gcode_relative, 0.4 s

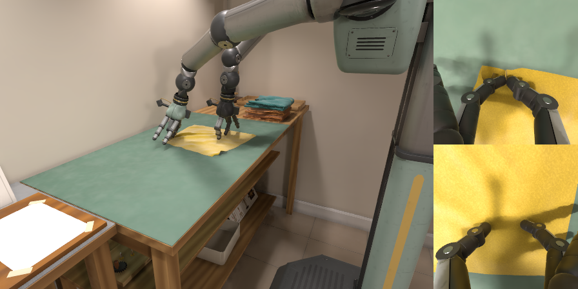R 546 -63 838, 14 0 -99, -1 -100 0, 42, tips 0 -31 145, 23 103 129, 0 29 147, -23 102 129. L 725 59 840, 30 11 -95, 17 -98 -6, 0, tips 0 10 145, 23 -98 133, 0 -6 148, -23 -100 131. Base. Camera 42 884 1207, 46 -81 -36, -87 -49 -1

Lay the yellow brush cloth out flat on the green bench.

T1 G91 G1 X0.0 Y0.0 Z0.0 A0.0 B0.0 C0.0 S43.7
T2 G91 G1 X2.4 Y-0.1 Z1.8 A-0.3 B-0.5 C-0.2 S0.0
T2 M100 (thumb) 0.0 -8.6 -6.5
T2 M100 (index) 0.0 8.3 7.1
T2 M100 (middle) 0.0 11.4 -12.7
T2 M100 (ring) 0.0 8.3 5.7
